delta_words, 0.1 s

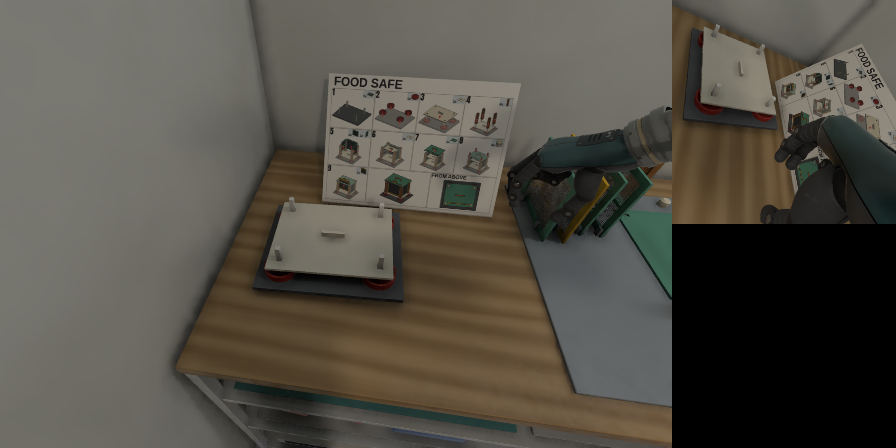R 311 343 359, -2 100 3, -78 -3 63, 44, tips 15 18 124, 24 77 126, 7 77 125, -10 40 66, -22 39 59. Base. Head -7 47. Camera 563, 0 73 68, 100 0 0

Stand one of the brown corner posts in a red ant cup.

R right 49 up 8 near 13 tipnear 1 ccw 9 open 4t500497500i500501500m500501500r500500500l500499500 B500500500
